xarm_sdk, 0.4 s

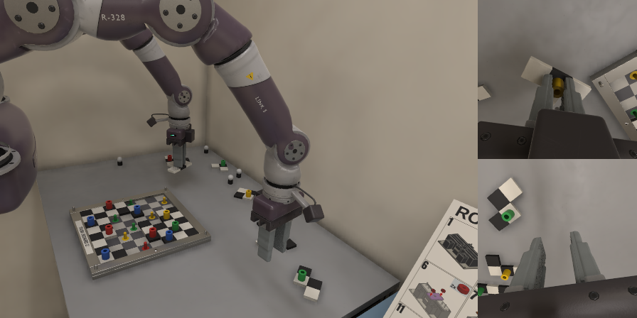R 513 -337 116, 0 1 -100, -99 -17 0, 34. L 554 195 86, 1 0 -100, -72 -69 0, 15. Base. Camera 132 -739 533, 53 75 -39, 83 -55 7
right.set_servo_cartesian([512.8, -336.8, 116.2, 180.0, 0.3, -80.3])
right.set_gripper_position(305)
left.set_servo_cartesian([554.5, 194.7, 85.5, -179.7, -0.3, -46.1])
left.set_gripper_position(135)
base.move(0.0, 0.0, 0.0)

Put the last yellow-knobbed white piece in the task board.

right.set_servo_cartesian([512.9, -336.8, 116.2, 180.0, 0.3, -80.3])
left.set_servo_cartesian([529.8, 169.1, 93.1, -180.0, 0.0, -29.8])
left.set_gripper_position(0)
